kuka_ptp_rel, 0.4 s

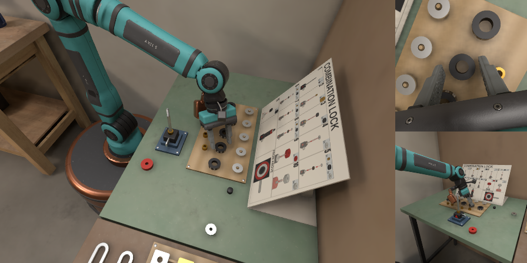R joints 29 -9 119 -21 54 -126, 513 -321 39, 12 -40 -91, -95 -30 0, 50. Camera 406 -769 655, 4 63 -78, 100 -6 0

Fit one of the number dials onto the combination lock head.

PTP_REL {A1 0.03, A2 0.41, A3 1.27, A4 -0.45, A5 -1.56, A6 0.73}
